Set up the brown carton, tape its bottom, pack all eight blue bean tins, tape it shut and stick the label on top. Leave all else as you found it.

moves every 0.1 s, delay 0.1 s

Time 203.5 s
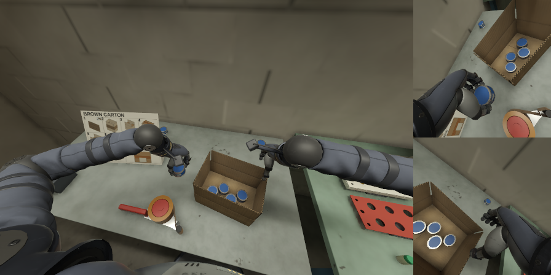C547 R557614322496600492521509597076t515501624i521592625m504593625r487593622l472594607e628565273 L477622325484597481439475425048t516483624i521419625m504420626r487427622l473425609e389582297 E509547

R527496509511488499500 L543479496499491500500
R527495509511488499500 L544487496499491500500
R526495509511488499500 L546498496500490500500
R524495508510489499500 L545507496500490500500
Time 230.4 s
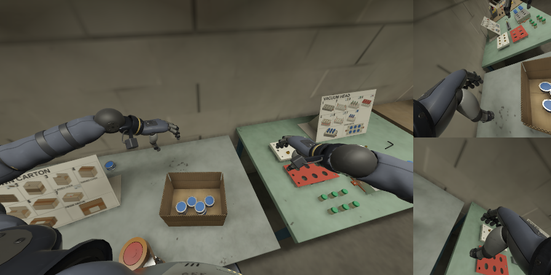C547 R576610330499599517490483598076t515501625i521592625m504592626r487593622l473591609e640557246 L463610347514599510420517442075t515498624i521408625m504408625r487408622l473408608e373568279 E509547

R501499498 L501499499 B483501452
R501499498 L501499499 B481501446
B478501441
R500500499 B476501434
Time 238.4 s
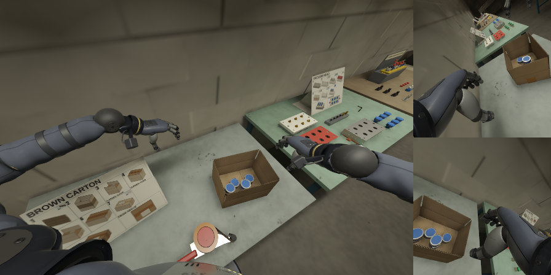C547 R576610330498598517489482598076t515501625i521592625m504592626r487593622l473591609e640557244 L463610348514599510420517442075t515498624i521408625m504408625r487408622l473408608e374569280 E509547

R500500499 L482502499498492501500
L471504499497487501500
L464506499496483502500
L460506499496482502500
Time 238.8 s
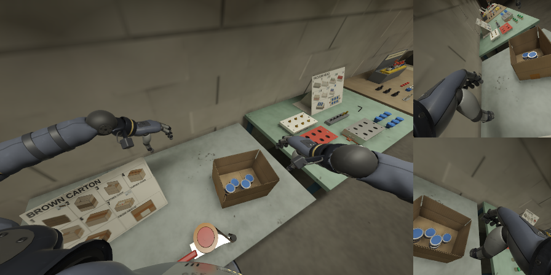C547 R576610330498598517489482598076t515501625i521592625m504592626r487593622l473591609e640557244 L453611348511599508430514430075t515498624i521408625m504408625r487408622l473408608e371565276 E509547

L460506500496482502500
L460506500496482502500
L460506500495482502500
L460506500495482502500
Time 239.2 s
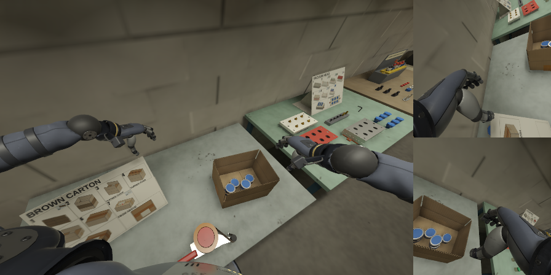C547 R576610330498598517489483598076t515501625i521592625m504592626r487593622l473591609e640557244 L436614347507600505451507413075t515498624i521408625m504408625r487408622l473408608e368556266 E509547

L460506500496482502500
L459506500496482503500
L459507500496481503500
L460508500496481502500
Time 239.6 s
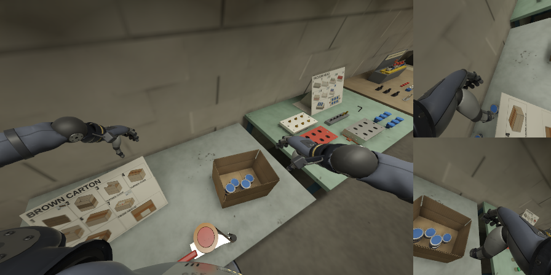C547 R576610330498598517489482598076t515501625i521592625m504592626r487593622l473591609e640557244 L418617347503600499476500403075t515498624i521408625m504408625r487408622l473408608e366549260 E509547

L460508500496482502500
L459510500495482501500
L459513500495482501500
L459517500496482500500
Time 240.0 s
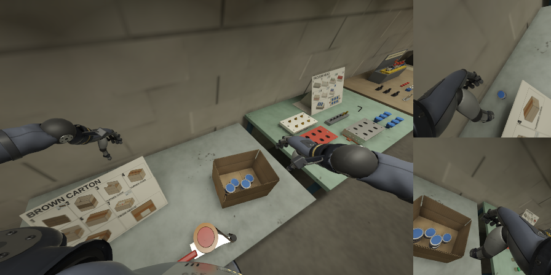C547 R576610330498598517489482598076t515501625i521592625m504592626r487593622l473591609e640557244 L400621347503600493504493400075t515498624i521408625m504408625r487408622l473408608e366546257 E509547

L459519500496482500500
L459521500496482500500
L460523500496482499500
L459526500496482499500
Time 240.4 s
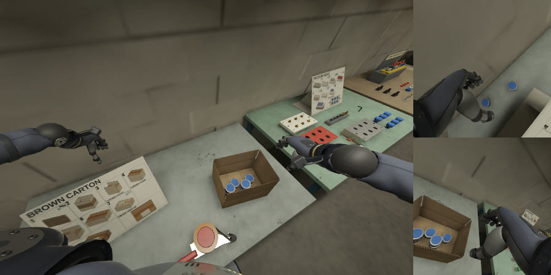C547 R576610330498598517489482598076t515501625i521592625m504592626r487593622l473591609e640557244 L383629347506599488530487406075t515498624i521408625m504408625r487408622l473408608e366546258 E509547

L459527500496482498500
L459528500496482498500
L459527500496481499500
L459527499496481499500
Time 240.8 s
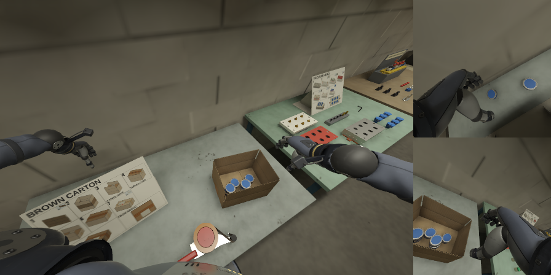C547 R576610330498598517489482598076t515501625i521592625m504592626r487593622l473591609e640557244 L365641347513598484554480418075t515498624i521408625m504408625r487408622l473408608e367552261 E509547

L460527499496483499500
L468522500497486499500
L477515500498490499500
L488508500499494500500
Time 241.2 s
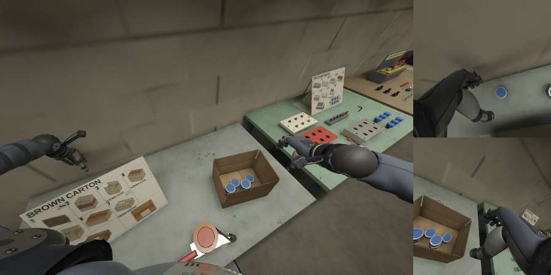C547 R576610330498598517489482598076t515501625i521592625m504592626r487593622l473591609e640557244 L351652346520597483571474434075t515498624i521408625m504408625r487408622l473408608e368560267 E509547

hold
hold
hold
L501507501
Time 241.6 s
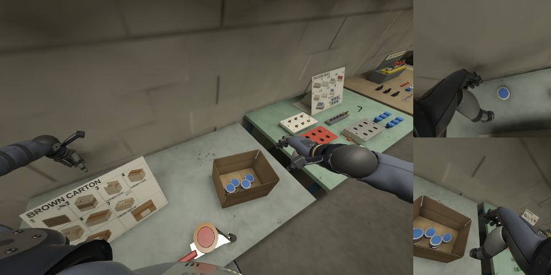C547 R576610330498598517489482598076t515501625i521592625m504592626r487593622l473591609e640557244 L348653347520597483573474437075t515498624i521408625m504408625r487408622l473408608e369563268 E509547

L502515502
L504525503500499500500
L505532503500498500500
L507535503500497500500e508520515
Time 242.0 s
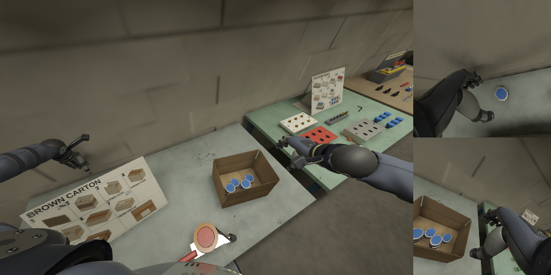C547 R576610330498598517489482598076t515501625i521592625m504592626r487593622l473591609e640557244 L350661348520596483574474438075t515498624i521408625m504408625r487408622l473408608e370566270 E509547

L506534504e510520514
L505532505501498500500
L504531502
L503528501500499501500
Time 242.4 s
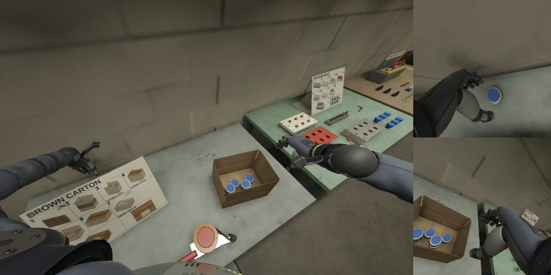C547 R576610330498598517489482598076t515501625i521592625m504592626r487593622l473591609e640557244 L352675349521596484576473440075t515498624i521408625m504408625r487408622l473408608e374576276 E509547

L502525500
L501523500
L500521500
L500521500
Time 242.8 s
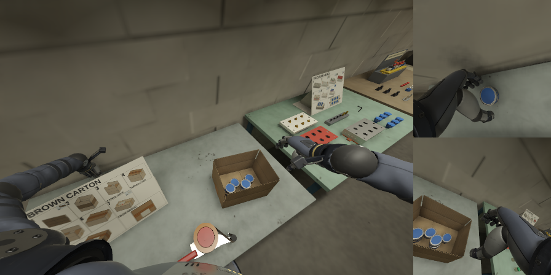C547 R576610330498598517489482598076t515501625i521592625m504592626r487593622l473591609e640557244 L353686349521597484576474440075t515498624i521408625m504408625r487408622l473408608e379584279 E509547

L500520500t500494500i500504500m500504500r500504500l500505501
L500513500t500486500i500512500m500512500r500511500l500513501
L500505500m500512500r500511500
Lt500488500i500512500m500512500r500512500l499507499
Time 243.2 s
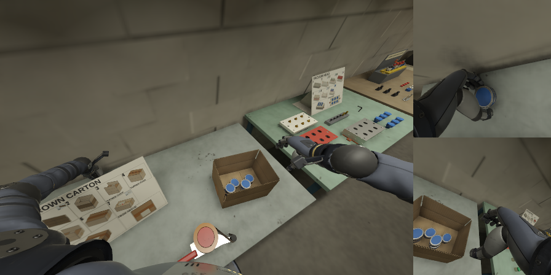C547 R576610330498598517489482598076t515501625i521592625m504592626r487593622l473591609e640557244 L353693349520597484576474440055t515487624i521418625m504418626r487417622l473420610e383591282 E509547

Lt500497500i500501500m500501500r500506500l499500499
L500500500t501482498i500508499m500502499
Lt503466492i500516498m500506498
Lt504459487i500521496m500510497
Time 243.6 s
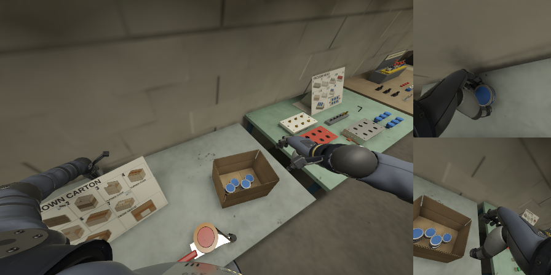C547 R576610330498598517489482598076t515501625i521592625m504592626r487593622l473591609e640557244 L353693349520597484576474440050t515484624i521419625m504420625r487423622l472420609e383591282 E509547

Lt504462488i499522496
L500499500t504461486i499527494m500515496r500504500l500504500
L500491500t504462487i499528494
L500481500t504463487
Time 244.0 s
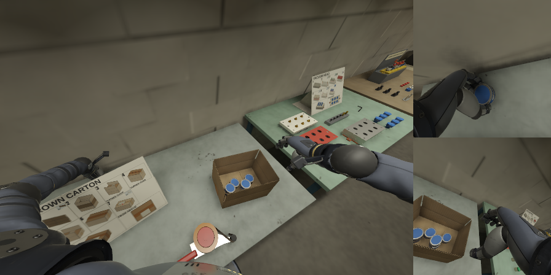C547 R576610330498598517489482598076t515501625i521592625m504592626r487593622l473591609e640557244 L353692349520597484576474440047t515481624i521418625m504419625r487425622l472422609e383591282 E509547

L499467500t503464488i500527495m501515497
L500456500t503466489i500525495m501514497
L500450499t503468491i499524496
L501448500t503470491i499523496m500513497
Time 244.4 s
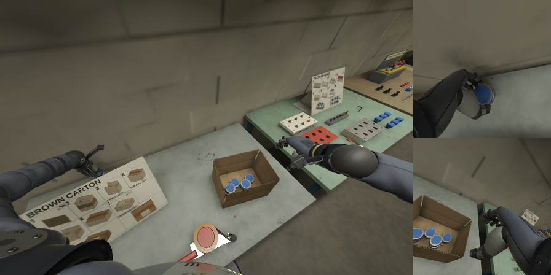C547 R576610330498598517489483598076t515501625i521592625m504592626r487593622l473591609e640557244 L353677349520597484576475440048t515481624i522418625m504419625r487426622l472424609e376581278 E509547

L502448501t502471492i499522496
L504449502t502472492m501512497
L510454503500501499500t502472493m501512498
L518460505500503499500
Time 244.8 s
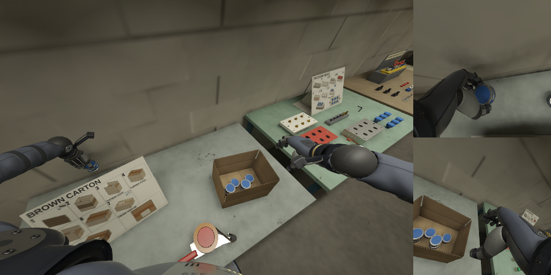C547 R576610330498598517489483598076t515501625i521592625m504592626r487593622l473591609e640557244 L354656350520597484576475440048t515482624i521418625m504420625r487426622l472424609e370567271 E509547

L527468508499504499500
L534475511500505499500t502472493i499521497
L541481513500506500500i499520497m500511498
L547485514500506500500
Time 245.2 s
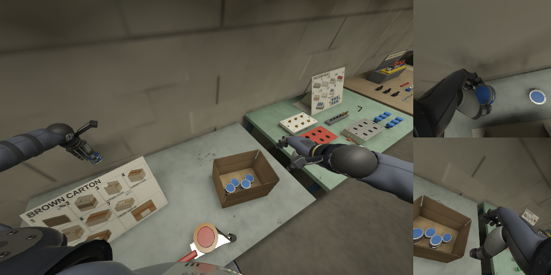C547 R576610330498598517489482598076t515501625i521592625m504592626r487593622l473591609e640557244 L366643353519597483572474436048t515483624i521419625m504420626r487426622l472424609e369562269 E509547

L550487514499506500500t502471492
R502501500 L550486513500506500500e506507515
R509507499 L549483510500506499500
R517513497 L548480506500506499500t502470492i500521496m501511497
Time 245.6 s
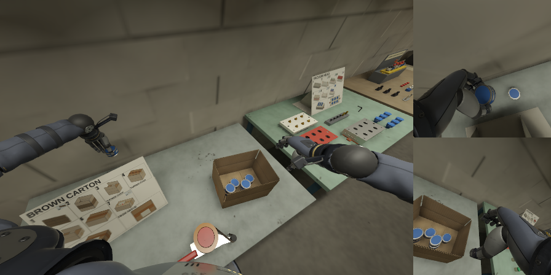C547 R577610330498598517489482598076t515501625i521592625m504592626r487593622l473591609e640557243 L388637359517597482566475429048t515482624i521419625m504420626r487426622l472424609e371565274 E509547

R521515496 L547478502500506500500
R522515496 L546475499500505500500
R521516496 L545473497500504500500
R521517497 L545473495499504500500
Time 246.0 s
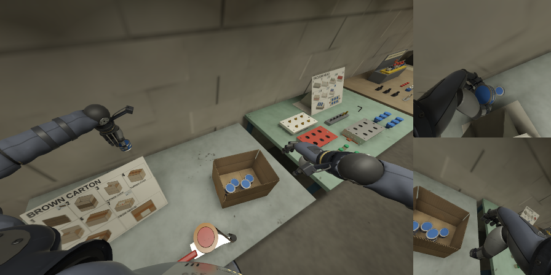C547 R585617328498598517489482598076t515501625i521592625m504592626r487593622l473591609e641558237 L407627360516597480560475424048t515482624i522419625m504420626r487426622l472424609e373567280 E509547

R521517497 L545473495499504499500
R521516497 L546475494500504499500
R521515497 L549485493500504500500e515507523
R520514497 L551495493499505500500e519510526
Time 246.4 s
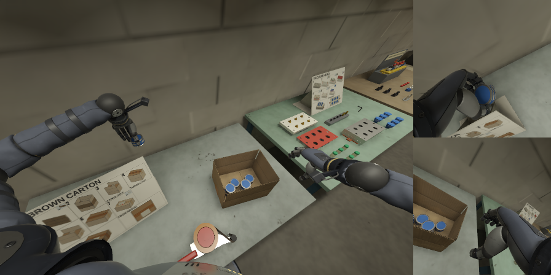C547 R594624327498598517489482598076t515501625i521592625m504592626r487593622l473591609e641558231 L427616357515597480556475421048t515482624i522419625m504420626r487426622l472424609e378570287 E509547

R512510498 L553503494499505500500e522513527
L553507494500505500500
L552509493500505499500
L552509493500505499500
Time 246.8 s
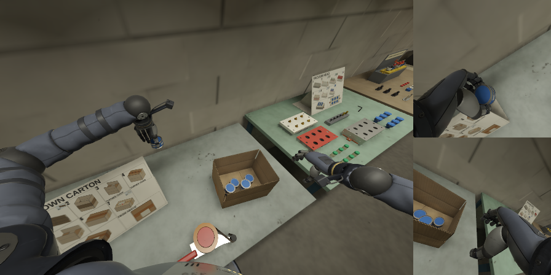C547 R599627326498598517489483598076t515501625i521592625m504592626r487593622l473591609e641558229 L450617354513597478550475417048t515482624i522419625m504420626r487426622l472424609e387575298 E509547

R500499500 L552509492499504500500
L552508493500504500500
L553508493500505500500
L553508493500505500500e539508521
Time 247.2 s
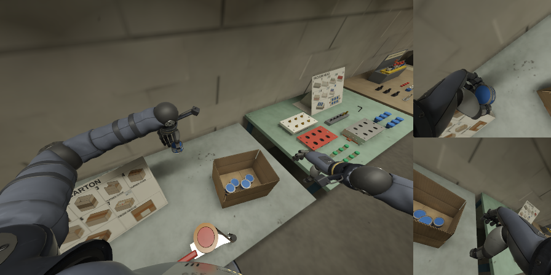C547 R599627326498598517489483598076t515501625i521592625m504592626r487593622l473591609e641558229 L472621351512597477544474414047t515482624i522419625m504420626r487426622l472424609e402582309 E509547

L552509493500504500500e538498522
L552508493500504499500e540497520
L552508492500505499500e543503515
L552508492500505500500e545507511
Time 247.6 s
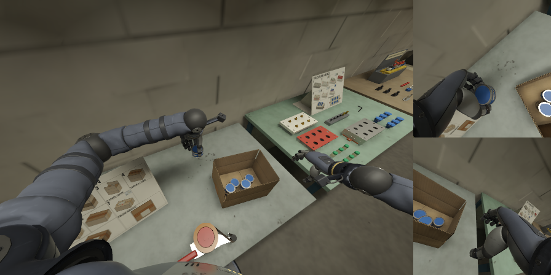C547 R599627326498598517489483598076t515501625i521592625m504592626r487593622l473591609e641558229 L495625348511596476539474412047t515482624i522419625m504420626r487426622l472424609e419583318 E509547

L552508493500504500500e547506509
L552508493501504500500e547505506
L551511493501505499500e546502504
L551513493500505499500e544494504
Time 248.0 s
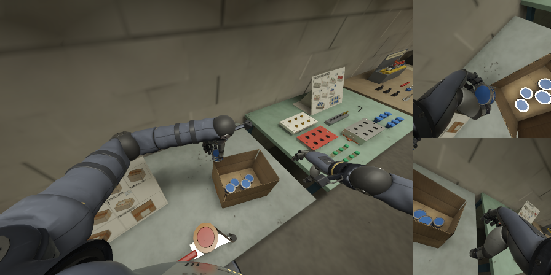C547 R599627326498598517489483598076t515501625i521592625m504592626r487593622l473591609e641558229 L518629345509597476532474409047t515482624i522419625m504420626r487426622l472424609e439586322 E509547

L549516493500504499500e544493502
L547517494501504500500
L538516494501503500500
L527512496500502499500
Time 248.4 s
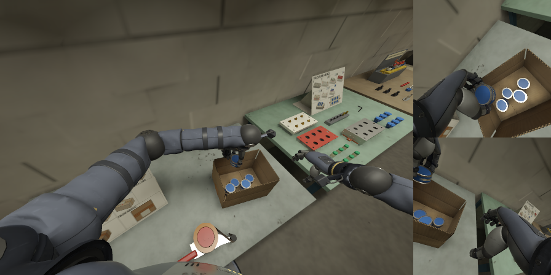C547 R599627326498598517489483598076t515501625i521592625m504592626r487593622l473591609e641558229 L538636342507597475527474407047t515482624i522419625m504420626r487426622l472424609e459584322 E509547

L513506498
L503502499
Lt504471492i498521496
hold
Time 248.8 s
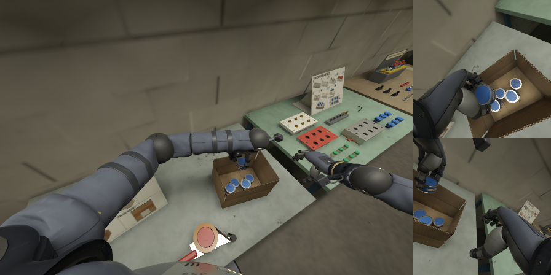C547 R599627326498598517489482598076t515501625i521592625m504592626r487593622l473591609e641558229 L544638341507596475525474407047t515482624i522419625m504420625r487426622l472424609e466586320 E509547

L500499500
hold
L500505501t502469492
L498515501
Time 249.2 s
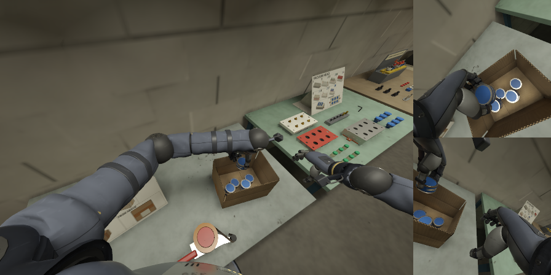C547 R599627326498598517489482598076t515501625i521592625m504592626r487593622l473591609e641558229 L543638341507596475525474407047t516482624i520419625m504421625r487426622l472424609e465586320 E509547

L497528502
L497540503e500514493
L498546502500501500500t501470492e502516491
L499546500e503518489
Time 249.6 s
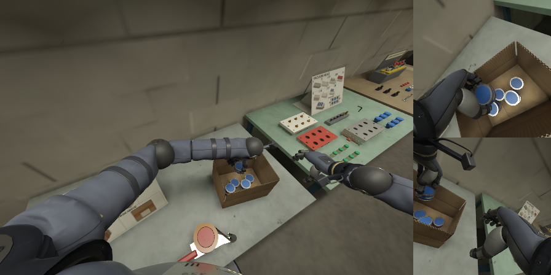C547 R599627326498598517489482598076t515501625i521592625m504592626r487593622l473591609e641558229 L543652342507596475525474407047t516482624i520419625m504421625r487426622l472424609e466590318 E509547

L499545500501500500500e506517488
L499543500e508516488
L499538500e508514489
L500532499
